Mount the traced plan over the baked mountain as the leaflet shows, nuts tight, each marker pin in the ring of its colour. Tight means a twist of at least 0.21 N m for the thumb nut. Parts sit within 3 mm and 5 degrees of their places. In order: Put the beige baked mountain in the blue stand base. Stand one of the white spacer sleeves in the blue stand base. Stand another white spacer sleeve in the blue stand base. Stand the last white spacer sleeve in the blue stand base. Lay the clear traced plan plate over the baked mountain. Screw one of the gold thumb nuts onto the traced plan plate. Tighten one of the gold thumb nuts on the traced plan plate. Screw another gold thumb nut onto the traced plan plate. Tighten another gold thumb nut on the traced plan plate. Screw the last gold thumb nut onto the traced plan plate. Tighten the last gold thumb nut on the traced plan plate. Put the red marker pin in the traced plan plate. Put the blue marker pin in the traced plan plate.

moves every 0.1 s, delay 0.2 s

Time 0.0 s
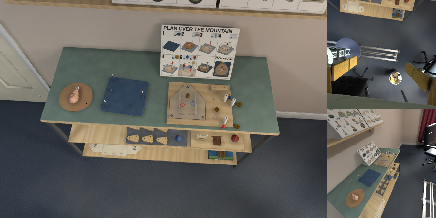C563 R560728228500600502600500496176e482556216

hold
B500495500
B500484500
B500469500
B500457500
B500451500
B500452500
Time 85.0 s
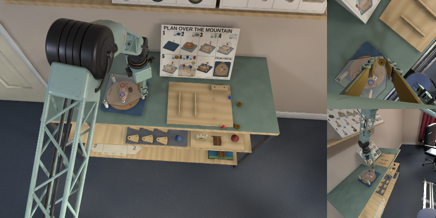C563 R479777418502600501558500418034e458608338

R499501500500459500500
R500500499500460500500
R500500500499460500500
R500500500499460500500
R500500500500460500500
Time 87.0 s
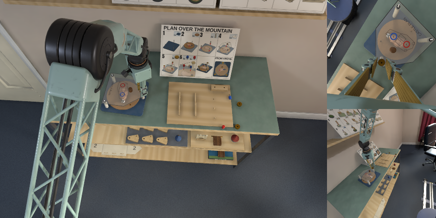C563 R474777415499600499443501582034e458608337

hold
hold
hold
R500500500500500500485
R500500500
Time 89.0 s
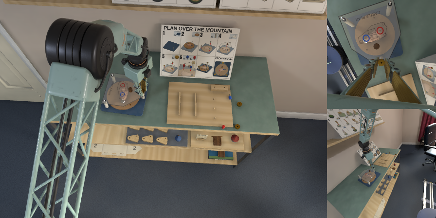C563 R474777419499600501565500576025e458609338

R500499499500540500500
R500499499500541500500
R500499499500541500500
R499499499500540500500
R499499499500540500500
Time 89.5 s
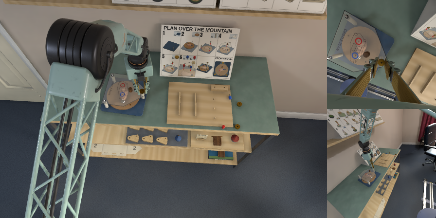C563 R476777420500600502600500508025e458609338

R499499499500540500500
R499500499500540500500
R499500499500540500500
R499500499500540500500
R499500499500540500500
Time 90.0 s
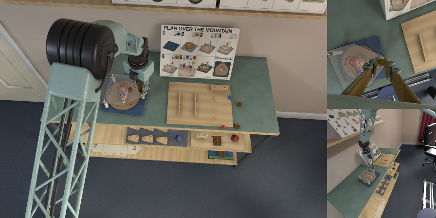C563 R479777419502600501576500436025e458609338

R498500499500540500500
R498500499500540500500
R498500499500540500500
R498500500500541501500
R498500500501541501500
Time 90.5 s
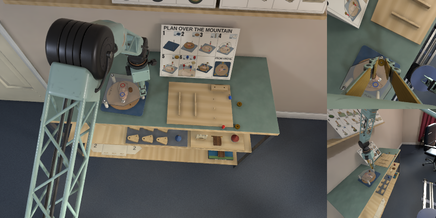C563 R480777417503600500502500400025e458609338

R498500500501540500500
R498500500500540500500
R498500500500540501500
R498500501501540501500
R498500501501540500500
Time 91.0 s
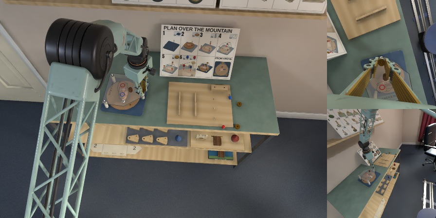C563 R479777415502600498436500423025e458609338

R498500501500540500500
R499500501501540501500
R499500501501539501500
R499500501501527500500
hold
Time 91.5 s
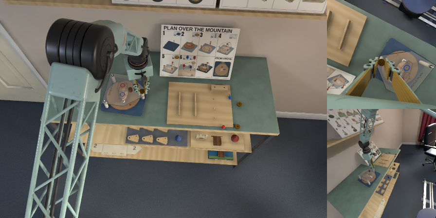C563 R477777413501600498400500494025e458609338

R499499501500501500500
hold
hold
R499499501500499500514
R499499501500499500509
hold
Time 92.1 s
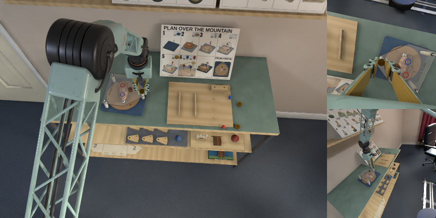C563 R477777414501600498400501498025e458609338

R499500500
hold
R500500500500486500500
R501500500500469500500
R500500500500461500500
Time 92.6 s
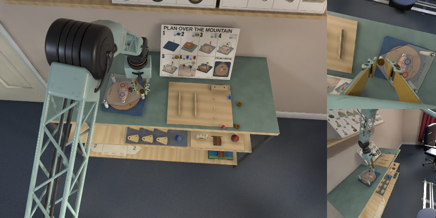C563 R476777414501600498400501495034e458609338

R500500500500459500500
R500500500500459500500
R500500500500460500500
R500500500500460500500
R500499500499460500500
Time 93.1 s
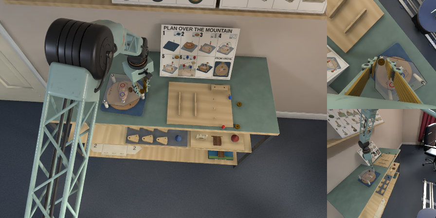C563 R479777415502600499430501428034e458608337

R501500499499460500500
R500500499500460500500
R500500500500460500500
R500500500500460500500
R500501500499460500500
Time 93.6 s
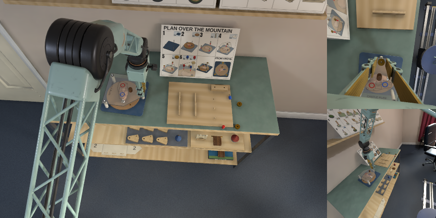C563 R479777416503600500501500400034e458608337

R500500500499460500500
R499500500500460500500
R500500500500460500500
R500499500500460500500
R500500500499459500500
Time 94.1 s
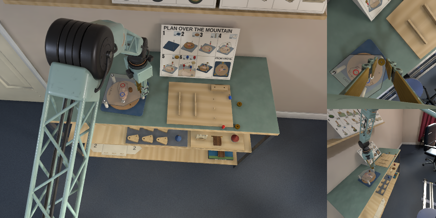C563 R478777418502600502571500429034e458608337

R500500500499460500500
R500500500500460500500
R500500500500460500500
R500500500500460500500
R500500501500460500500
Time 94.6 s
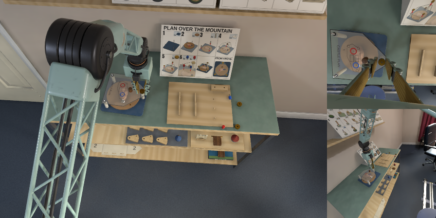C563 R476777419501600502600499500034e458608337

R501500500500460500500
R501500500500460500500
R500500500499460500500
R500500500499460500500
R500500500500460500500
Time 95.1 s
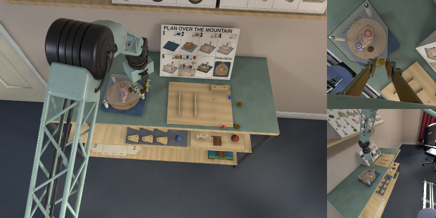C563 R475777419499600501571500570034e458608338

R500500500500460500500
R500499500500459500500
R500499500500460500500
R500500500500460500500
R500500500500460500500
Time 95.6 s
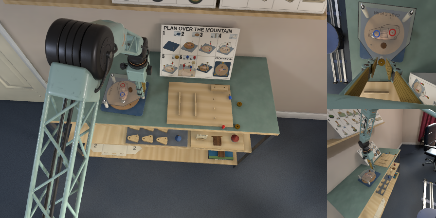C563 R474777417499600500501500600034e458608337

R500501500500460500500
R500500500500460500500
R500500500500471500500
R500500500499487500500
hold
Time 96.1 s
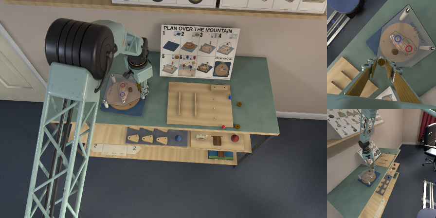C563 R475777415499600499432500573034e458608337

hold
R500500500501501500485
hold
hold
hold
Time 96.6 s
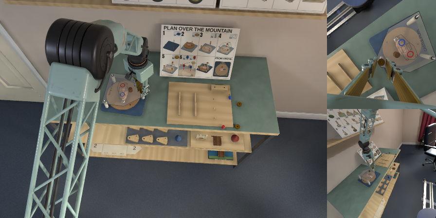C563 R475777414499600499428500569034e458608337

hold
hold
hold
hold
R500500500500504500493
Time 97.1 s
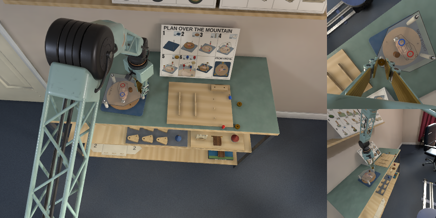C563 R475777414499600499428500569025e458608337

R500500500500519500500
R500500500500534500504
R500500500500539500500
R500500500500540500500
R500500500500540500500
